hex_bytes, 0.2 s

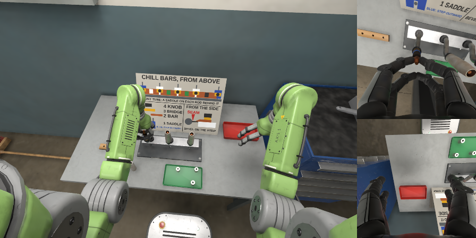R 325 595 307, 0 100 0, -100 0 9, 126, tips 18 -74 147, 18 74 147, -18 74 147, -18 -74 147. L -158 656 369, 0 100 -1, 100 0 8, 7, tips 18 11 144, 18 -11 144, -18 -5 141, -18 5 141. Base. Head 5 55. Camera 1637, 0 82 57, 100 0 0

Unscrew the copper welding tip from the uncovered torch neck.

8008008008008008000008008008008008008008008008008008008008078138007FD8166EBFFF800800800800800800800800800800800800800800800800800
